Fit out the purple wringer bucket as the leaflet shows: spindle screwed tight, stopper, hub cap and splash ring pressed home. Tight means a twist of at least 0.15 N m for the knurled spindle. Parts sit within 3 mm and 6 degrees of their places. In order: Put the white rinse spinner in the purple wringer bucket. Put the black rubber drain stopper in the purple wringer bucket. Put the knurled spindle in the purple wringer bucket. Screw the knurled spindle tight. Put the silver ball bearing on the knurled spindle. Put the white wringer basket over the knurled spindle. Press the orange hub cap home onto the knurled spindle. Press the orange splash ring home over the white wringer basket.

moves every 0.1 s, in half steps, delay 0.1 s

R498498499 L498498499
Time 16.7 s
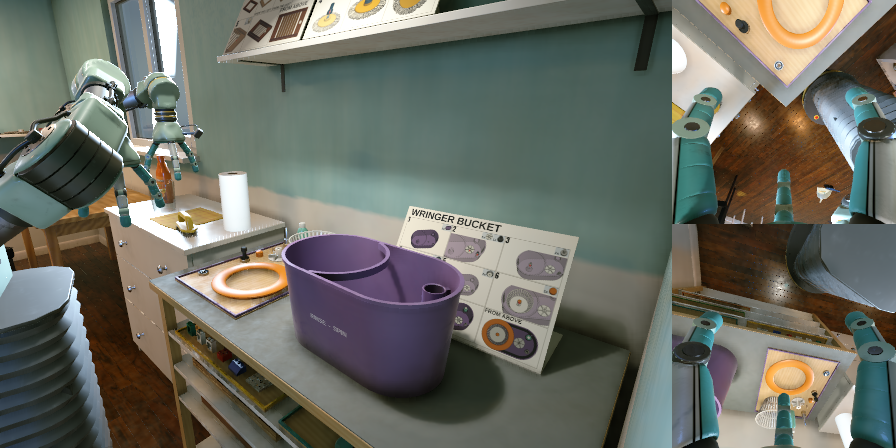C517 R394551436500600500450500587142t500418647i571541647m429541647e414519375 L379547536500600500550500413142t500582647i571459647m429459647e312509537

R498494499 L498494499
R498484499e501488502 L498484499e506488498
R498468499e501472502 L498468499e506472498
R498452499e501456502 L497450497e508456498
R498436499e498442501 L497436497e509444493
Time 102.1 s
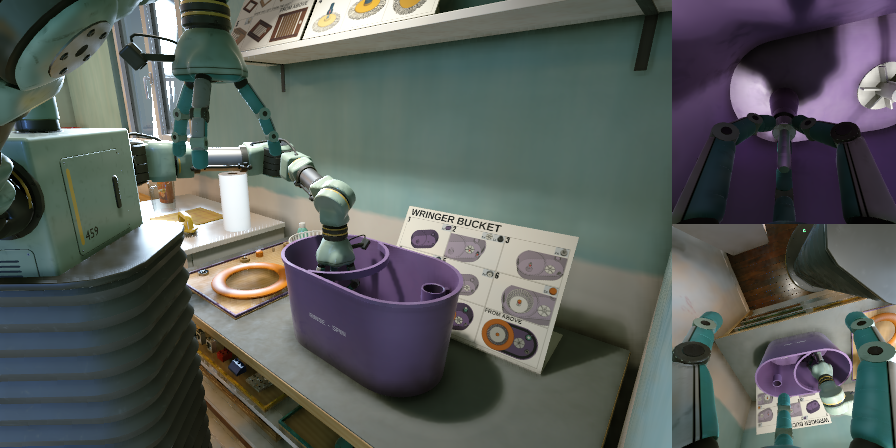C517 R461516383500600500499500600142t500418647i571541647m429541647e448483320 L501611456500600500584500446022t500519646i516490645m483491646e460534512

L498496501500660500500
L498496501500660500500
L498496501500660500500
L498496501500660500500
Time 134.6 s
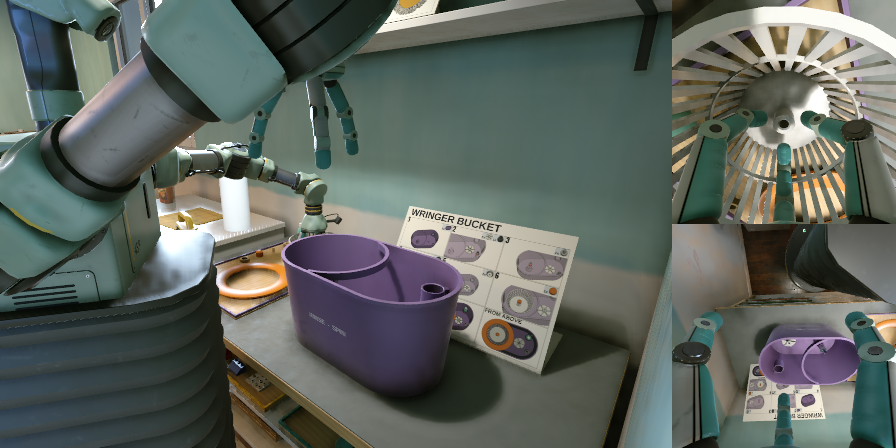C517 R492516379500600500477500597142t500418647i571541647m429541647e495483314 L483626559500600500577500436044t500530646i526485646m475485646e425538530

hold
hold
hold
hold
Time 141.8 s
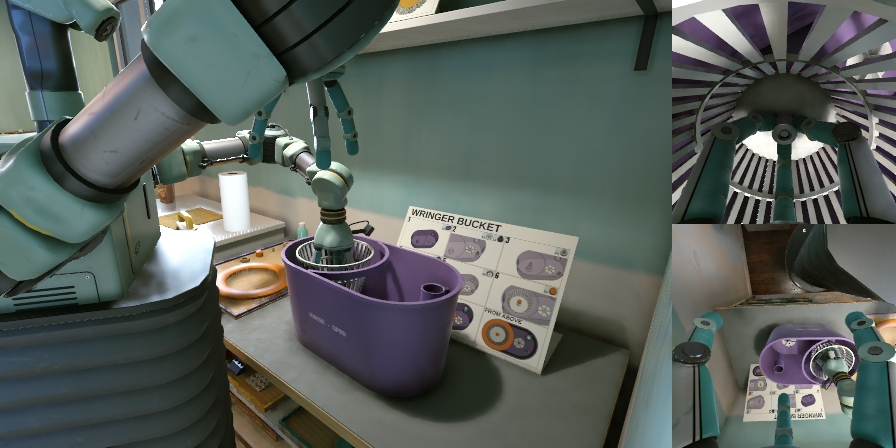C517 R493516379500600500477500597142t500418647i571541647m429541647e495484314 L501602457501600501577500436022t500520645i517491645m484491645e458525510

hold
hold
hold
L498498499t500490496i489507494m510506495
Lt500497499i496502499m503502499
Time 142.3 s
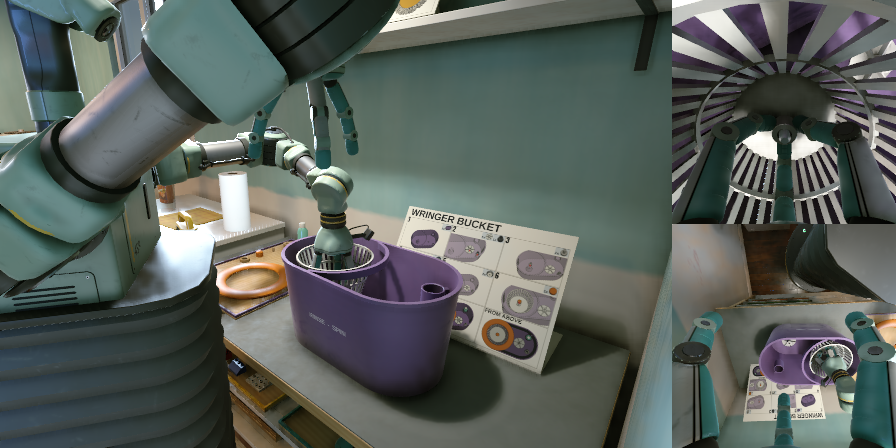C517 R493516379500600500477500597142t500418647i571541647m429541647e495483315 L500604457501600501577499436022t500520645i517491645m484491645e458526510

L498496501t500501500i501500500m499500500
L498496501t500502500i502499500m498499500
Lt500503500i503499500m497499500
Li502499500m498499500
hold
Lt500502500i502498500m498498500
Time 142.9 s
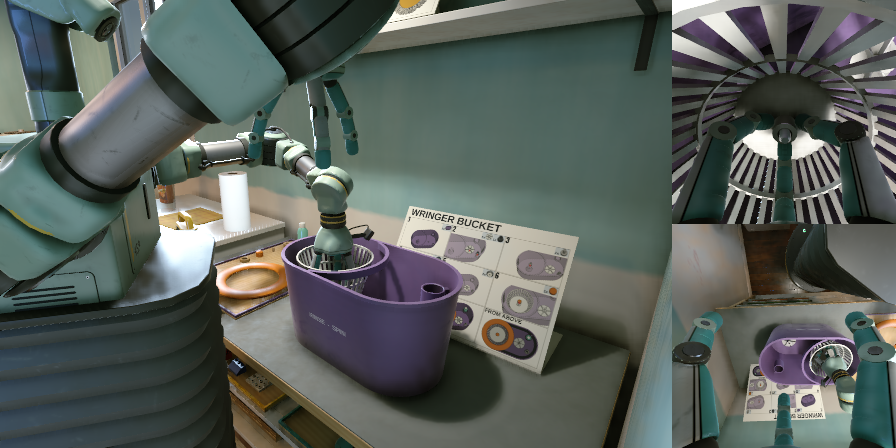C517 R492516379500600500477500597142t500418647i571541647m429541647e495484315 L500604457501600501577499436030t500524646i520489646m481490645e458526510

Lt500502501i503498501m497498501
Lt500503501m497497501
L498494499i502498500
L498480499i501499500
L498458499
L498428499m499500500
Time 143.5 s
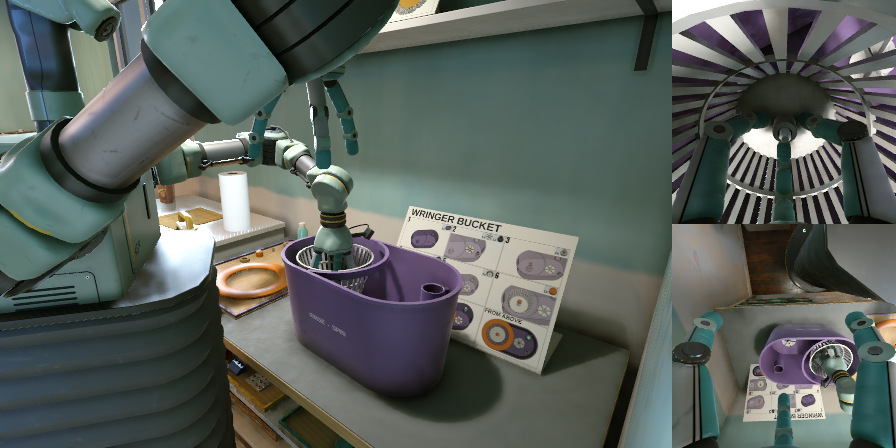C517 R493516379500600500477500597142t500418647i571541647m429541647e495484314 L501602457501600501577499436037t500527647i523487646m478487646e458526510

L497400503
L493378510
L486368523
L470380548
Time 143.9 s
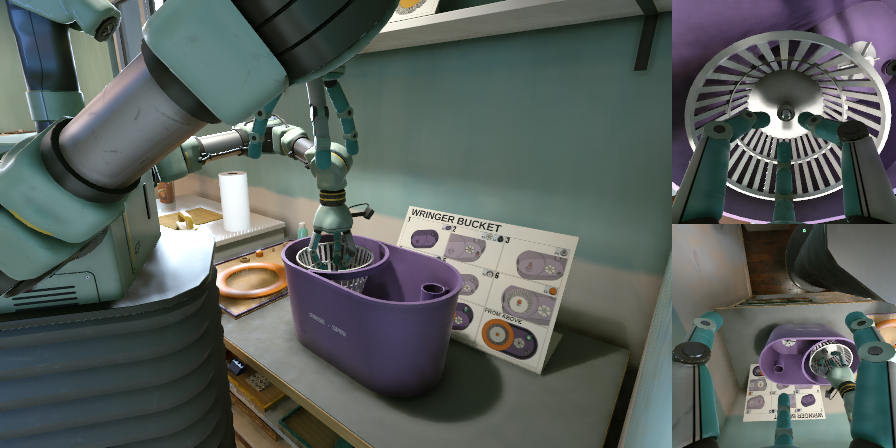C517 R493516379500600500477500597142t500418647i571541647m429541647e495484315 L500588458502600501577499436037t500527647i523487646m477487646e456518511

L454400575
L437430601
L427454618
L421478626
